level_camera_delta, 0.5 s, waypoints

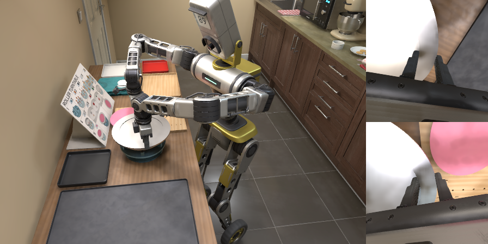R -229 786 1110, 0 100 0, -28 0 96, 33. L -158 786 886, 0 100 0, 28 0 -96, 32. Base. Camera 921, 0 60 80, 100 0 0

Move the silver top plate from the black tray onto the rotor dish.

R501502500500499500514 L499500499500498500514 B500500500
